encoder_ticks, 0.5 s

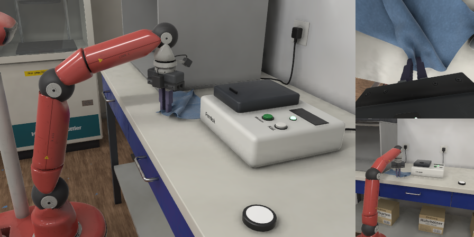R joints 5 5 -7 68 1 107 -43, 444 -74 914, 0 0 -100, 52 -86 0, 11. Torso joints 192. Camera 134 -1031 1315, 31 86 -40, 94 -34 0
2107,2104,1970,2827,2057,3260,1560,11,192

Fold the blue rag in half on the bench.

2112,2112,1966,2820,2058,3259,1551,4,192
